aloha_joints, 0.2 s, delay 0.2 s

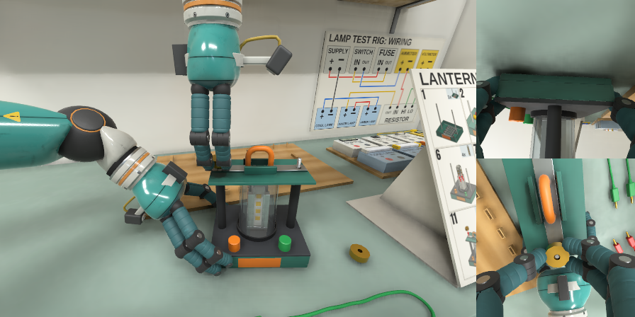R joints 104 46 -89 100 102 -77 -86, 436 -67 976, 0 0 -100, -93 36 0, 16, tips 0 -17 145, 12 15 146, -12 17 146. L joints 69 34 -72 80 -67 51 25, 436 -63 844, -19 -69 -69, 96 -27 0, 103, tips 0 60 146, 12 -60 147, -12 -60 147. Torso joints 486. Base. Head -16 24. Camera 197 -25 1078, 88 -25 -41, -27 -96 0
[1.202, 0.598, -1.261, 1.397, -1.177, 0.893, 0.436, 0.82, 0.000, 0.060, 0.146, 0.012, -0.060, 0.147, -0.012, -0.060, 0.147, 1.811, 0.798, -1.558, 1.743, 1.777, -1.338, -1.500, 0.13, 0.000, -0.017, 0.145, 0.012, 0.015, 0.146, -0.012, 0.017, 0.146, 0.486, 0.000, 0.000, 0.000, -0.278, 0.419]

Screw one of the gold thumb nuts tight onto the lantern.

[1.201, 0.599, -1.262, 1.400, -1.179, 0.888, 0.439, 0.70, 0.000, 0.023, 0.145, 0.012, -0.028, 0.147, -0.012, -0.028, 0.147, 1.863, 0.802, -1.626, 1.752, 1.815, -1.288, -0.537, 0.01, 0.000, -0.005, 0.140, 0.012, 0.008, 0.143, -0.012, 0.009, 0.143, 0.486, 0.000, 0.000, 0.000, -0.277, 0.418]
